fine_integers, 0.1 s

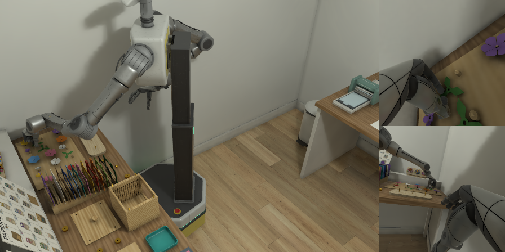R 163 -140 58, 32 54 -78, 87 16 47, 104, tips 9 -10 133, 25 112 135, 6 113 135, -11 113 131. L 716 201 6, 8 9 -99, -74 67 0, 0, tips 18 -38 122, 19 -63 124, 7 -47 76, -11 -43 67. Base. Camera -226 1709 1349, 3 -79 -62, -100 -4 0
16257,-14045,5815,-17240,-23393,-10162,10370,876,-1000,13306,2485,11232,13489,647,11272,13532,-1136,11316,13132,71570,20141,628,-12261,27707,788,46,1765,-3830,12220,1871,-6299,12361,688,-4692,7550,-1086,-4341,6701,0,0,0

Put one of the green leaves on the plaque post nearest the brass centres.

16264,-14029,5817,-17247,-23410,-10150,10370,878,-985,13311,2491,11222,13493,654,11266,13535,-1140,11305,13136,71544,20122,1220,-12263,27704,787,45,1751,-4162,12044,1903,-6012,12220,683,-4689,7423,-1086,-4440,6560,0,1,1
